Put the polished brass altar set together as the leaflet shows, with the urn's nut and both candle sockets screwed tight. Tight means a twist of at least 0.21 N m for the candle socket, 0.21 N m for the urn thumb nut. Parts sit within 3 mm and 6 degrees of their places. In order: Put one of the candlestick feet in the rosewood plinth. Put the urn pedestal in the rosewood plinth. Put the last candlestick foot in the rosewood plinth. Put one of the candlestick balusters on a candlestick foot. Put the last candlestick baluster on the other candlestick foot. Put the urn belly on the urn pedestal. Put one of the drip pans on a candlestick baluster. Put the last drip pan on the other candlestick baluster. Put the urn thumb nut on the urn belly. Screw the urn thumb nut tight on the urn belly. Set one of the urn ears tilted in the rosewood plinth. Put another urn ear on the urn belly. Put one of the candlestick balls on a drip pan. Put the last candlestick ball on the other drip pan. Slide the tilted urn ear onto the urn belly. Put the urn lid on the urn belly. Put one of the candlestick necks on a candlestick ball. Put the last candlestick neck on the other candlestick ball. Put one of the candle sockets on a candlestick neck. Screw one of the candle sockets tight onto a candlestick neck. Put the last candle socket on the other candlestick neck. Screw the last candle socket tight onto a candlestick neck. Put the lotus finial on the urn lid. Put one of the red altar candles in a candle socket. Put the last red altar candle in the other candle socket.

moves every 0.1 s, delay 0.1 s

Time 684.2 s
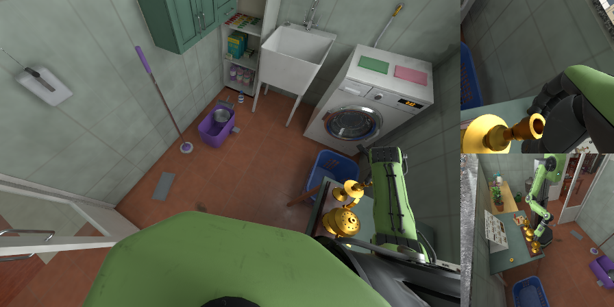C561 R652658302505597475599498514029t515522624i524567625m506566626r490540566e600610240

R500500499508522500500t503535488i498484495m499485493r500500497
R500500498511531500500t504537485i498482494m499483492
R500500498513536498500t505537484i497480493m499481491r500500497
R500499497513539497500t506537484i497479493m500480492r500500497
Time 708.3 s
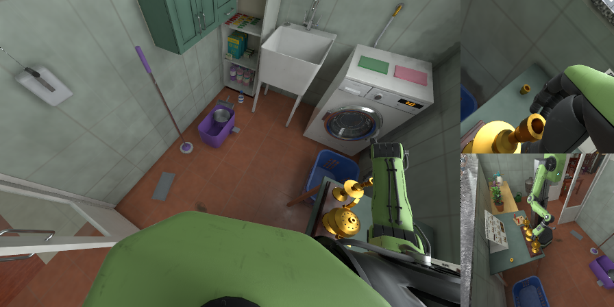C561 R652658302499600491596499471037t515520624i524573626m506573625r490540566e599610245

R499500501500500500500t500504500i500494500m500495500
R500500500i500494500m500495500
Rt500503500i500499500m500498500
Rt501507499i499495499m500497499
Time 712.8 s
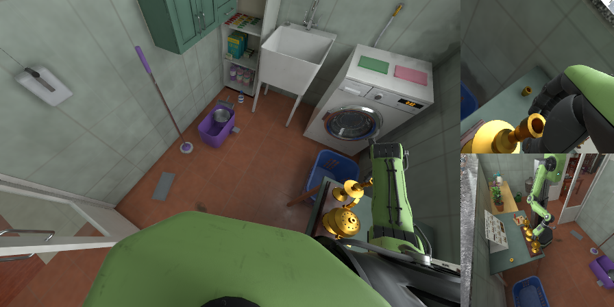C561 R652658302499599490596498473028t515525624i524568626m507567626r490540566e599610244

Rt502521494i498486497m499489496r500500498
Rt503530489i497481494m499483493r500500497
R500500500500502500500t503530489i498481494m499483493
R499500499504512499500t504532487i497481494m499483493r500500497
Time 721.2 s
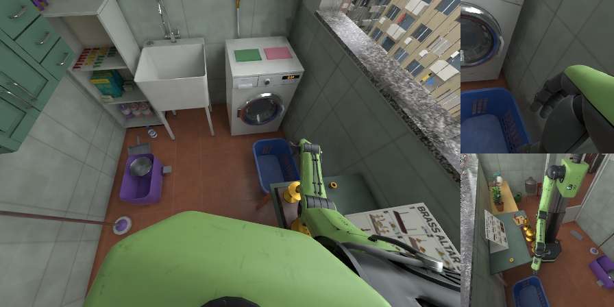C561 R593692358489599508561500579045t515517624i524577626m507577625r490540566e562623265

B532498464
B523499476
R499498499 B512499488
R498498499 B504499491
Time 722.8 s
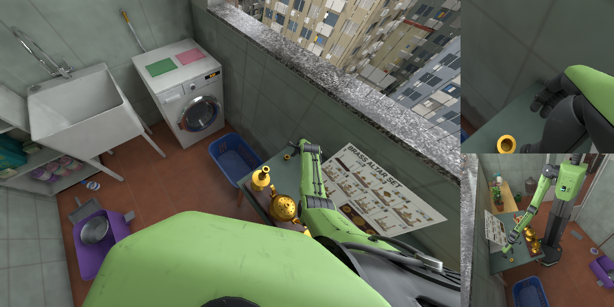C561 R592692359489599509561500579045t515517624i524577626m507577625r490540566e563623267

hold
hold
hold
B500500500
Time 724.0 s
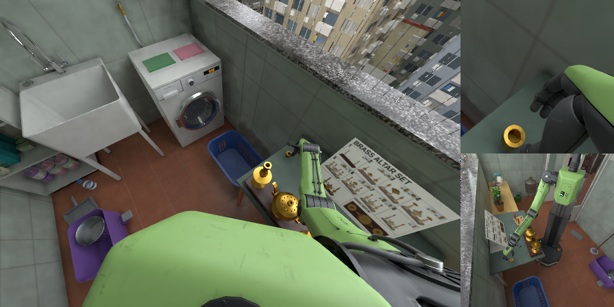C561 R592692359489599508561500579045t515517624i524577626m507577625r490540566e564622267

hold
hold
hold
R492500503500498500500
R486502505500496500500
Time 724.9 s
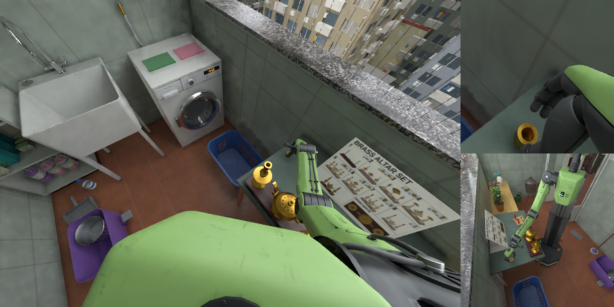C561 R588696360489599508557500582045t515517624i524577626m507577625r490540566e562622269

R500515500
R500512499
R500506500
hold
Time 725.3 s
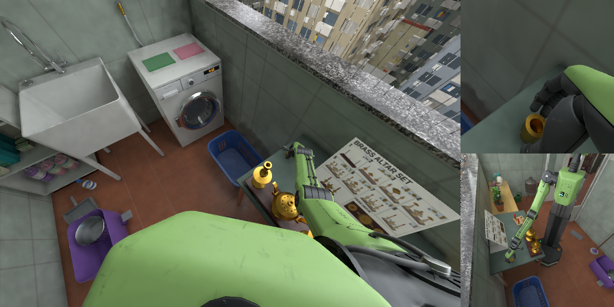C561 R588703360488599508557500582045t515517624i524577626m507577625r490540566e562619274

hold
Rt500505500i500495500m500496500
Ri500494500m500495500
Rt500505500
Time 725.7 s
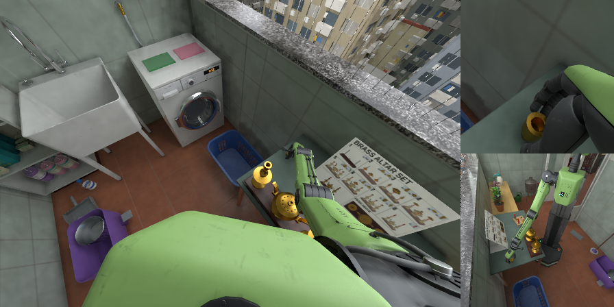C561 R588703360488599508557500582040t515519624i524574626m507575625r490540566e562619275

Rt500504500i500494500m500495500
Rt500504500i500494500m500495500
Ri500494500
Rt500504500i499494500m500495500
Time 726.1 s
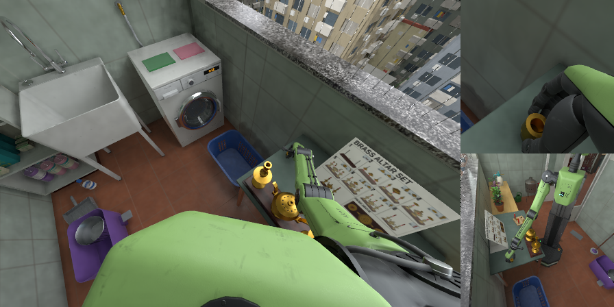C561 R588703360488599508557500582029t515524624i524567626m507569625r490540566e562619275

Rt500499500i499499500m500498500
R500500500t501511497i499494498m499496498r500500499
Rt502523493i498489496m499491496r500500497
Rt503532489i498484495m499487495
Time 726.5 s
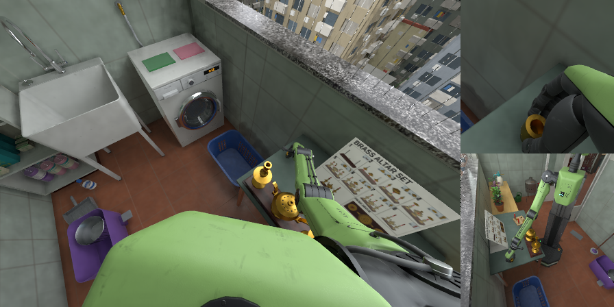C561 R588703360488599508557500582026t515525624i524565626m506567625r490540565e562619275

Rt503530490i498485495m500487495r500500497
Ri498484495m500486495r500500497
Rt503526491i498485495m500488495
Rt502520494i498488497m500490497r500500497
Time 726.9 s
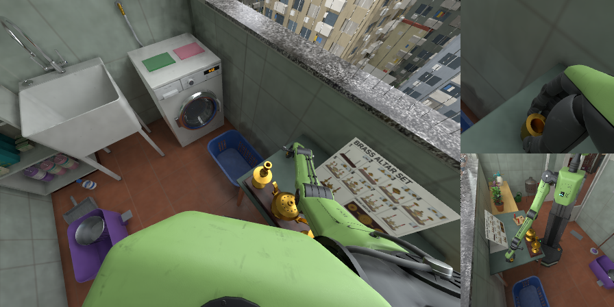C561 R588703360488599508557500582024t515527624i524564626m506566625r490540561e562619275

R500499500r500501497
R500496500
R500492500i497488496r500501498
R499486500
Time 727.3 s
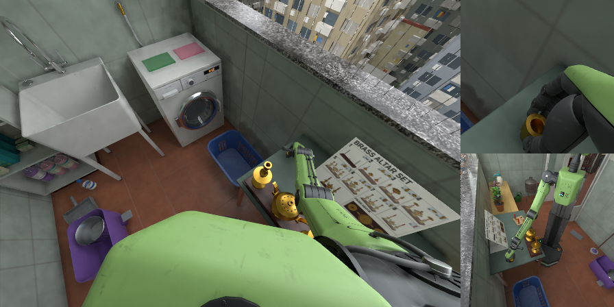C561 R588702360488599508557500582024t515526624i525565626m507567625r490541558e562619274

R499482499r500501498
R500480500500501500500t502522493i498487496m499490496
R500481500t502526491i498486495m499488495r499501499
R499488500t503528490i498484495m499487495r499501499
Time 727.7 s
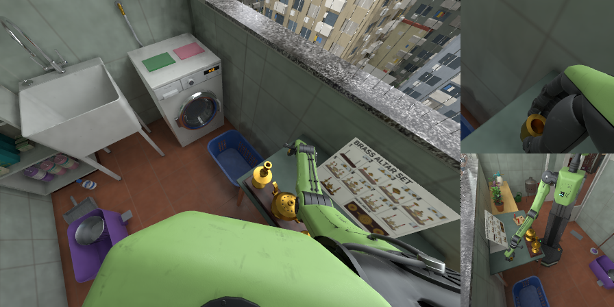C561 R589695360489599508558500582024t515526624i524565626m506566625r490542556e562622269

Rt503530489i498484494m500486494
Rr500501500
R500499501i497484494
hold
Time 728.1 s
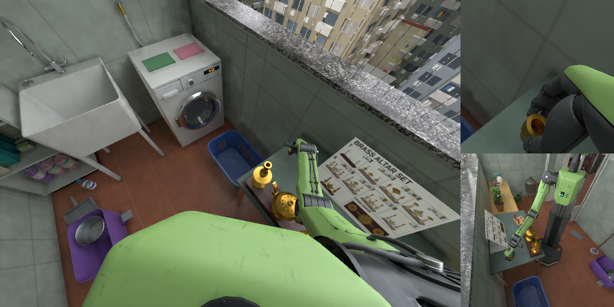C561 R588693360489599508558500582023t514526624i525564625m506566625r489543555e562623268

hold
R502490498500501500500
R506479495500503500500
R515474487500506500500
R523474478500510500500
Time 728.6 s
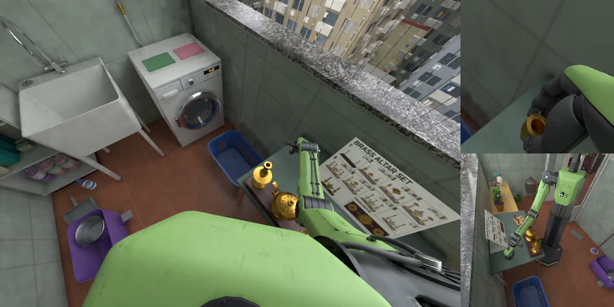C561 R590689359489599508559500580023t514526624i524564625m506566625r490543556e563624265

R530475471499513500500
R534476467499515500500
R536479466499516500500
R536481465499517500500
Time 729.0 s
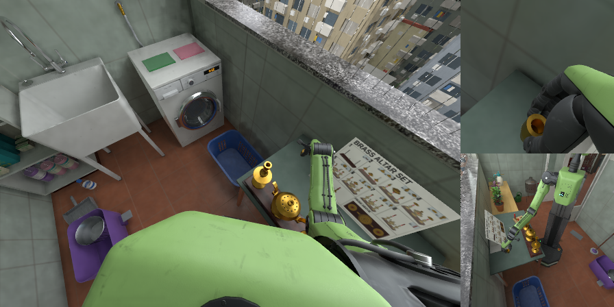C561 R601678348490599510572500569023t514526624i524564625m506566625r490543556e570626254

R535483466499518500500
R534485468499519500500
R531487470499519500500
R529489472499519500500
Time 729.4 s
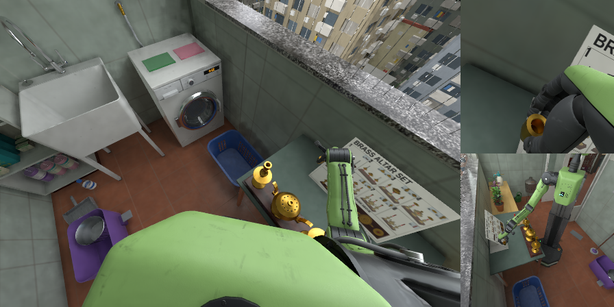C561 R616671334493599511588501548023t514526624i524564625m506566625r490543556e580623244

R527490475499519500500
R525491476499519500500t505530489
R523492477499518500500
R522493479499518500500
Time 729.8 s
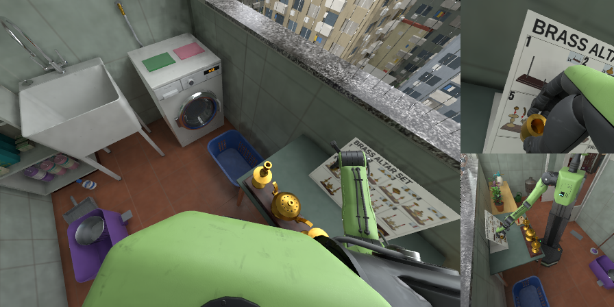C561 R627667323495599512598502522023t514526624i524564625m506566625r490543556e587620239

R520493480499519500500
R519493481499519500500
R518494482499519500500
R517495483499519500500
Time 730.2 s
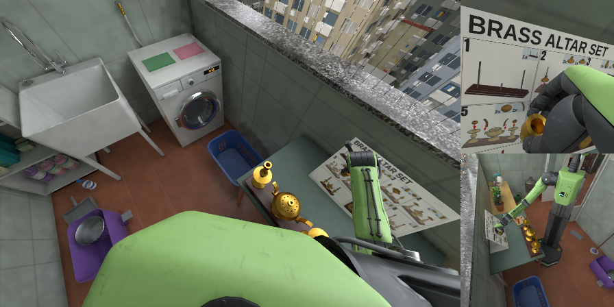C561 R636664315499599512600502495023t515526624i524564625m506566625r490543556e592617237

R517495483499518499500
R516495483499518499500
R514495484499518499500
R513496486499518499500
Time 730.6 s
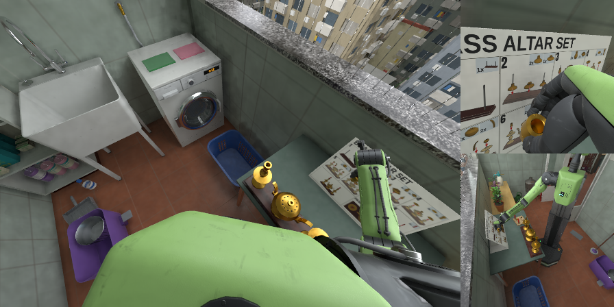C561 R643663308502599511595501468023t515526624i524564625m506566625r490543556e595614239

R512497488500515499500
R509497490499512499500
R505497494499507499500
R502499497500503500500
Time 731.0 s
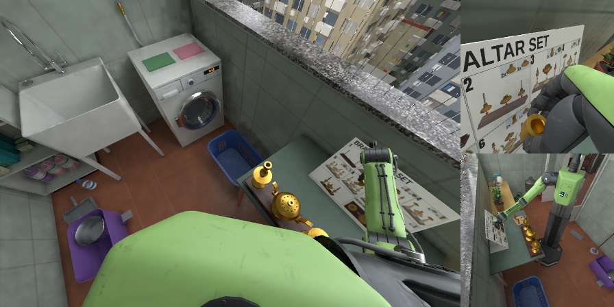C561 R648662302506599510585500448023t515526624i524564625m506566625r490543556e597613241

R500500499
hold
hold
R500495500e500495500
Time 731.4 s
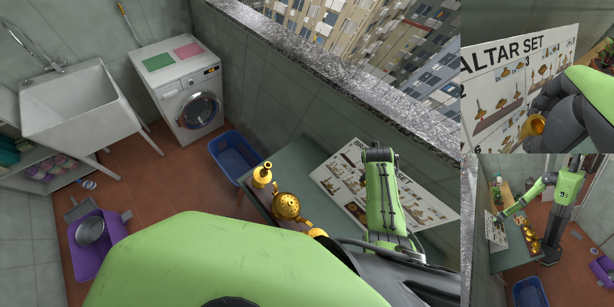C561 R649661302506599509584500446023t515526624i524564625m506566625r490543556e597612242

R500487500e500488500
R500479500e500481500
R499473499e501477499
R499471499e501476499
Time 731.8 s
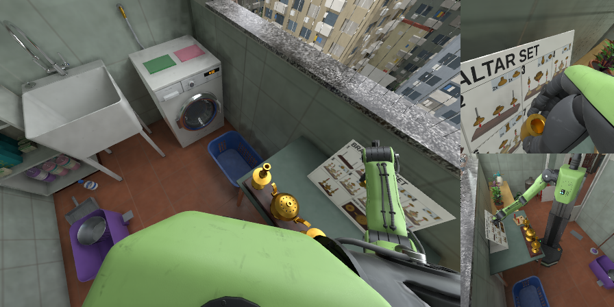C561 R649661302506599509584500446023t515526624i524564625m506566625r490543556e597614242

R500473499e501476500
R500475500e501477500
R500476500e500477500
R500479500e500478500
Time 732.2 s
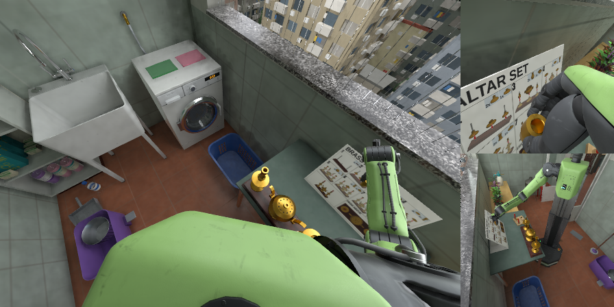C561 R649660302507599509584499446023t515526624i524564625m506566625r490543556e597613241

R500484500e499480500
R499492500
hold
hold
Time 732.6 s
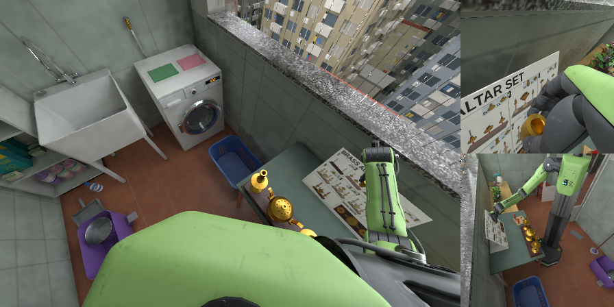C561 R649662302506599509584500446023t515526624i524564625m506566625r490543556e597612242

hold
hold
hold
B495500495
R500499500 B486500486
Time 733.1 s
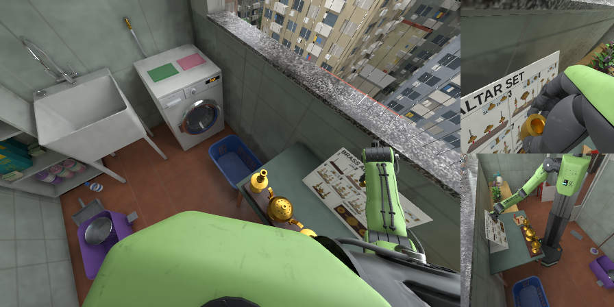C561 R648661302506599509584500446023t515526624i524564625m506566625r490543556e597612242

B475501474
R500498495 B465501462
R500498494 B455502452
B447503444
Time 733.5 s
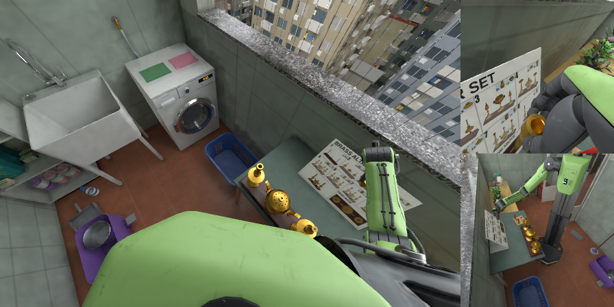C562 R649661301506599509584500446023t515526624i524564625m506566625r490543556e597612240

B440504437
B435504434
R499498498t503530489 B432504431
B430505428
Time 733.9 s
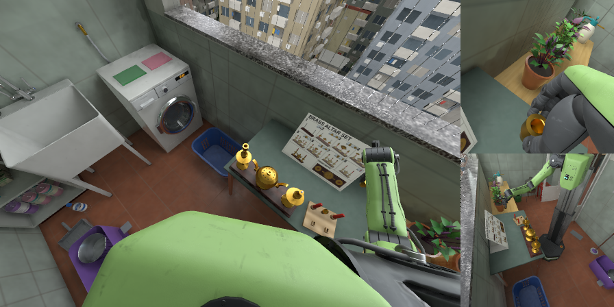C561 R649662301506599509584500446023t515526624i524564625m506566625r490543556e597612241

R499498498500500500500 B430505427
B432505430
R498499500 B436504436
B441504441
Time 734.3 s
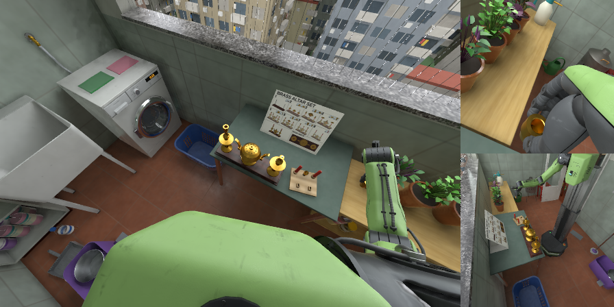C561 R649661302506599509584500446023t515526624i524564625m506566625r490543556e597612242

B448503448
R499499502 B456502456
B466502467
B476501476
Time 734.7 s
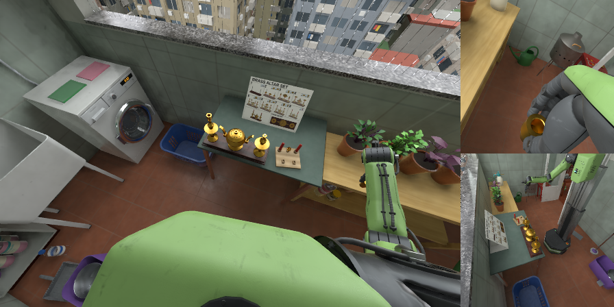C561 R649661302506599509584500446023t515526624i524564625m506566625r490543556e597612243

R500500503 B487501487
R499500504 B496501499
B501501509
B501501520
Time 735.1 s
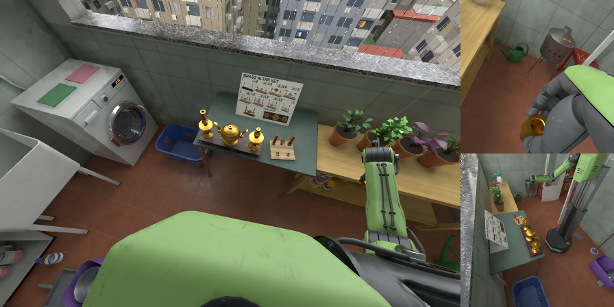C561 R649661302506599509584500446023t515526624i524564625m506566625r490543556e597612243

B500501530
R499498499 B500501541
B500501551
R499499502 B500501560
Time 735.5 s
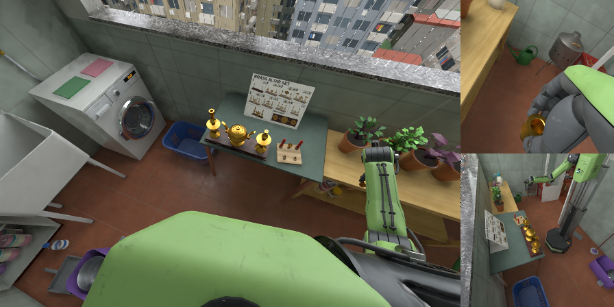C561 R648661302506599509584500446023t515526624i524564625m506566625r490543556e597612242

B500501568
R499500502 B500501573
B500501578
R499499500500499500500 B499501581
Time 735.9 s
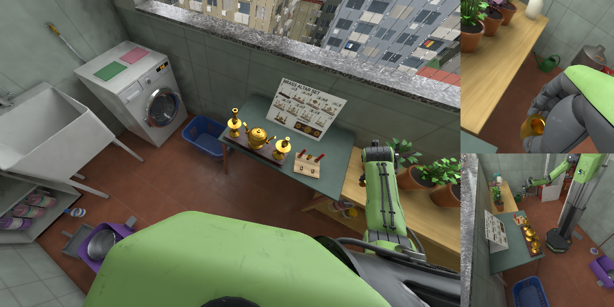C561 R648661302506599509584500446023t515526624i524564625m506566625r490543556e597612242

R499499500 B499501582
B499501582
B500501581
B500501578
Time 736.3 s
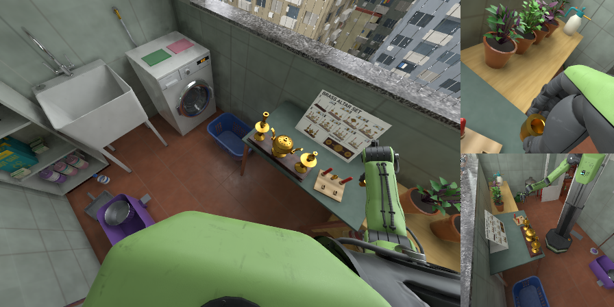C561 R648661302506599509584500447023t515526624i524564625m506566625r490543556e597612242

B499501573
B499501566
B499501559
B499501551
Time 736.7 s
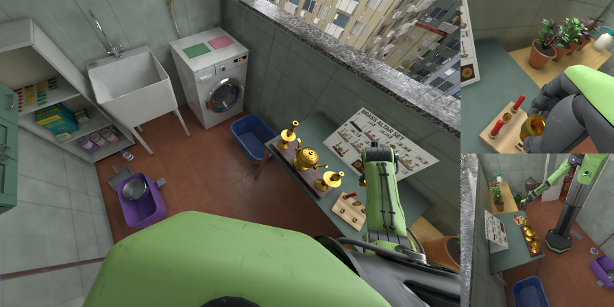C561 R648661302506599509584500446023t514526624i524564625m506566625r490543556e597612241

R500500499 B499501541
B500501531
R500500499501501500500 B500501520
B499501509
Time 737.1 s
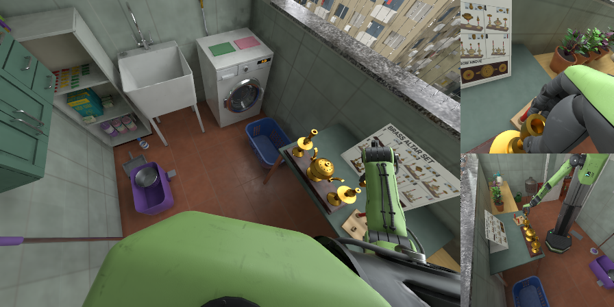C561 R648661302506599509584500446023t514526624i524564625m506566625r490543556e597612241

R501500499500500500500
hold
hold
hold
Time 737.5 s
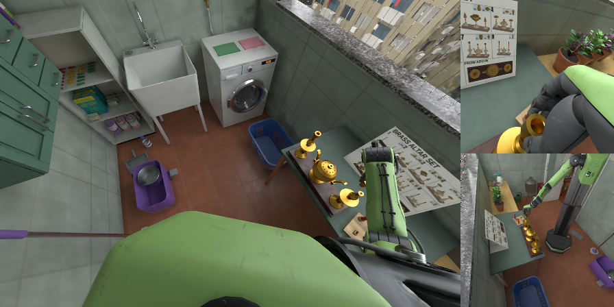C561 R649661302506599509584500446023t514526624i524564625m506566625r490543556e597612242

hold
R500500497500504500500 B500500500
R502501492500508500500
R502503489500512500500
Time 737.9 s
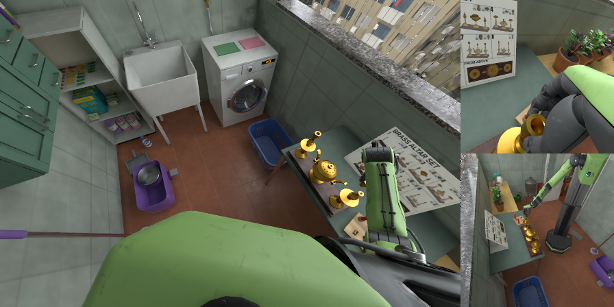C561 R649661301506599509583500444023t514526624i524564625m506566625r490543556e597612241

R503503489500514500500
R502503490499515500500
R502503490499515499500
R501503491499513499500
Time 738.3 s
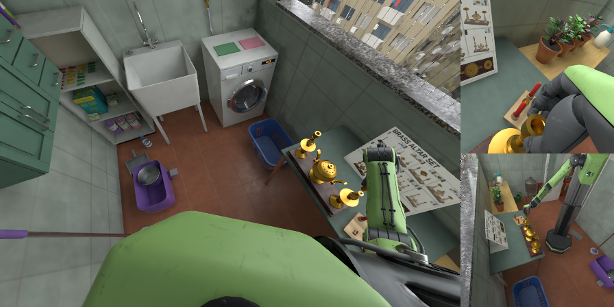C561 R650663297508599507571499429023t514526624i524564625m506566625r490543556e597612244

R501502494500509499500
R500501497500505500500
hold
hold
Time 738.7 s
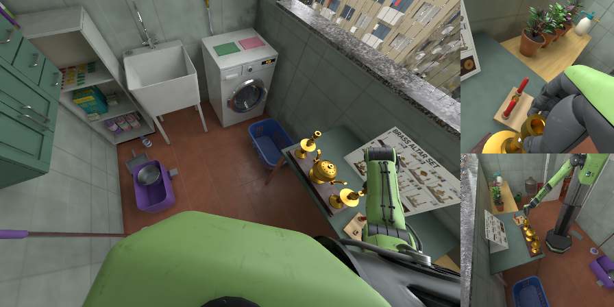C561 R651664294510599505560498420023t514526624i524564625m506566625r490543556e597612246

hold
R500501500500502500500
R501502500501504500500
R501503501501505500500
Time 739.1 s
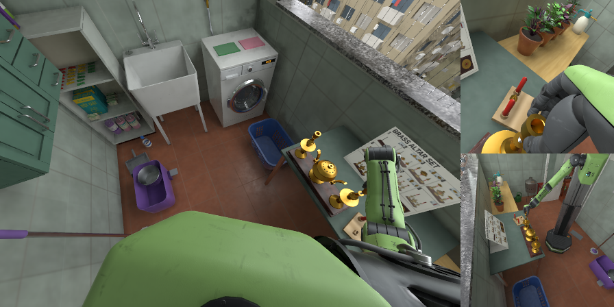C561 R651664294510599505558499419023t514526624i524564625m506566625r490543556e597611246

R501503501501504500500
R500503500500504500500
R500503499500503500500
R500504500
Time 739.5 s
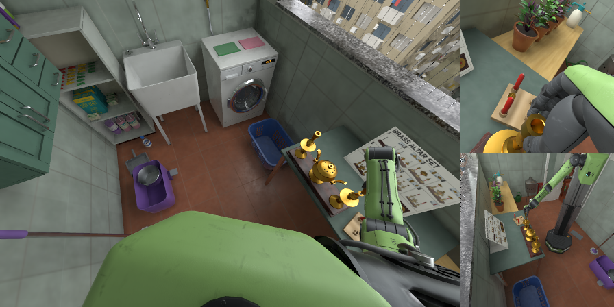C561 R651666294510599505553499415023t514526624i524564625m506566625r490543556e597611248

R500504500501499500500
R500504500500497500500
R500503500500497500500
R500502500500498500500
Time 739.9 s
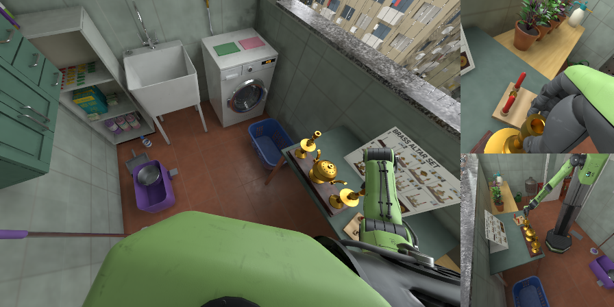C561 R651668294510599506555500416023t514526624i524564625m506566625r490543556e596612248

hold
Rt505530489i497483494m500487495
hold
Rt506535485i496481492m499485493
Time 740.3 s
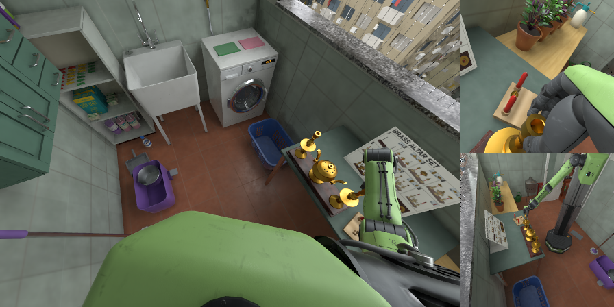C561 R651668294509599506556500417023t515526624i525564625m506566625r490543556e596612248

R500500500500501500500t506540481i496477491m499482492
R500500500500504500500t506541480m499481491
R501500500499510501500i496476490
R503500500499517502500t504532487i495482493m500486494
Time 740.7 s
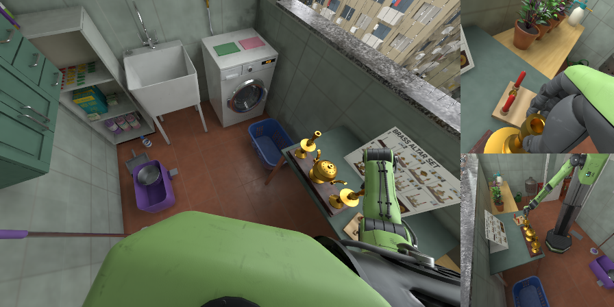C561 R651668294509599506553500415022t515527624i526564625m506566625r490543556e596612249

R503500500498520503500t502512497i498494498m500495498
R502500500498520503500t502500500i501501500m500501500
R501500500499514502500t502498500i501503500m499502500
R500500500499507502500t502497500i500504500m500503500
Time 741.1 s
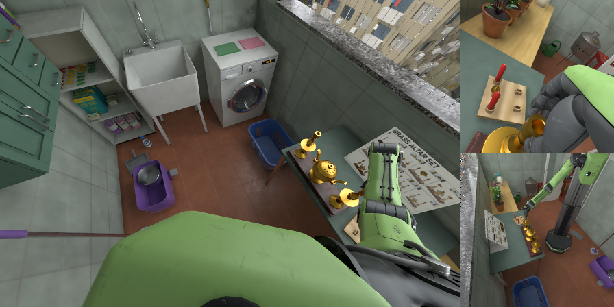C561 R652669294506600501528500404026t513525624i525565625m506567625r490543556e597607260

R498499500499496504500t501497500i500505500m500503500
R496499500498485505500t501495500i499507500m500507500r500498504
R497499500499469504500t500497500m500504500r500497506
R499499500499456503500r500498507
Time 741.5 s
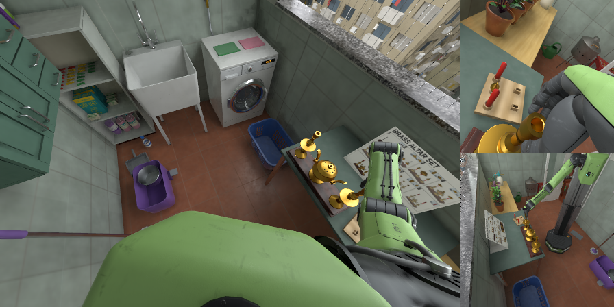C561 R651668294501600500539499408036t515521624i525571625m506573625r490542558e597606261

R500499499496449503500r500499506
R500500501493446504500t500503500i499497500m500498500r500500505
R500501504489445505500t500505500i499495500m500496500
R499502505485446504500m500496500
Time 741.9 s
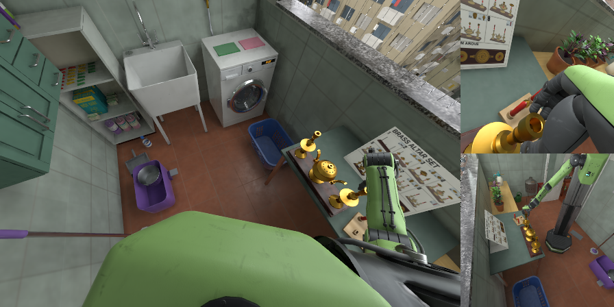C561 R651668294498600492591498460036t515521624i524572625m506573625r490540565e597612243

R498501504486453501500t500504500i500495500m500496500
R497501503489462499500t500503500i501500500m500496500
R498501502494478499500t500503500i500501500m500496500
R499501501498495500500t500503500m500501500
